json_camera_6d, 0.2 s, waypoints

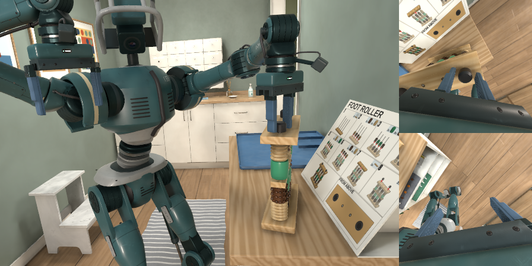R -271 -61 566, 7 97 25, -67 23 -71, 110. L 187 -19 622, 6 97 24, -81 19 -56, 45. Base. Camera 408, -7 -97 -25
{"right": {"position": [-0.271, -0.061, 0.566], "rotation": [0.742, 0.116, -0.660, -0.667, 0.227, -0.709], "gripper": 0.110}, "left": {"position": [0.187, -0.019, 0.622], "rotation": [0.588, 0.156, -0.794, -0.807, 0.188, -0.560], "gripper": 0.045}, "base": [0.000, 0.000, 0.000]}

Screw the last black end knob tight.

{"right": {"position": [-0.271, -0.061, 0.566], "rotation": [0.742, 0.116, -0.661, -0.667, 0.227, -0.709], "gripper": 0.110}, "left": {"position": [0.187, -0.019, 0.622], "rotation": [0.588, 0.156, -0.794, -0.807, 0.188, -0.560], "gripper": 0.041}, "base": [0.000, 0.000, 0.000]}
